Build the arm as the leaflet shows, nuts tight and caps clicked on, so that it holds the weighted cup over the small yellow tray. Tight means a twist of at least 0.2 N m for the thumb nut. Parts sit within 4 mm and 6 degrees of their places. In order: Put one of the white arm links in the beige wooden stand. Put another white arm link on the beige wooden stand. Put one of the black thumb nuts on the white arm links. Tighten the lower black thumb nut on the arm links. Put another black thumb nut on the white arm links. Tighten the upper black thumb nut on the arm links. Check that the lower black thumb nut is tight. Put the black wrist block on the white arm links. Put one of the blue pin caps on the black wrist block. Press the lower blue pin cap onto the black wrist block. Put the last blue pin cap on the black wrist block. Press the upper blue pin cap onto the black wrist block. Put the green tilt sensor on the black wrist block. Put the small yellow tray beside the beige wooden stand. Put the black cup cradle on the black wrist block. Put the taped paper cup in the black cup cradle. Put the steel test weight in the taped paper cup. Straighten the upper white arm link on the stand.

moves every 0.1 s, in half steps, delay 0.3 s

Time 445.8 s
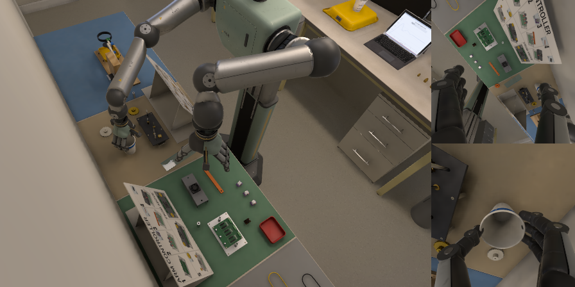C558 R422803438499600500462500408067t500456645i523535646m500540647r477536647e448699500 L509700361499600500400499502126t500576645i523426647m500426647r477426647e577622396

R472428549500510500500t500502500i500500499m500495500r500499500
R455422575500516500500t500501500i500501500m500496500r500500499
R445424586498518500500t500501500r500501500e446442582
R443434592498520500500e456444581
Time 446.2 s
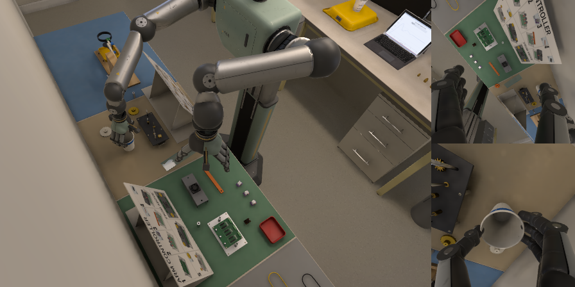C558 R421795440499600500460500408065t500457645i523534646m500539647r477535647e444695504 L509700360499600500400499502126t500576645i523426647m500426647r477426647e577622396

R442440596498522500500t500500499e462450582
R442446600498522502500m500497500e472454587 Le490504499
R444454600498522502500e480466584
R443456606498524502500t500501500
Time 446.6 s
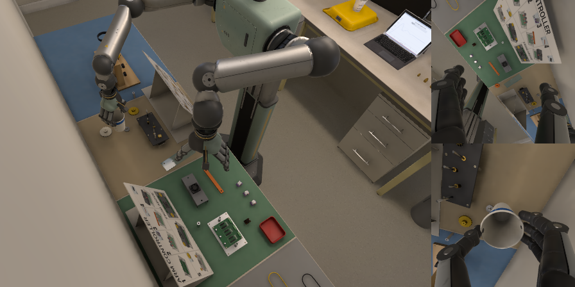C558 R408780459498600499447498415065t500456645i523535646m500539647r477536647e432682523 L509700361499600500400499502126t500576645i523426647m500426647r477426647e577622396

R443460608498526504500i500501500
R443462610497526506500
R447466610497526506500
R449466609497526506500t500501500e506486583
